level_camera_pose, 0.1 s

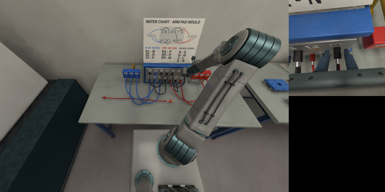R 349 582 638, 1 82 57, 100 0 -2, 34. Base. Head 0 55. Camera 1535, 0 82 57, 100 0 0
R587645409501582557600500498034 B500500500 E500500

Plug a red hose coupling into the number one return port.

R587639404501582557600500497034
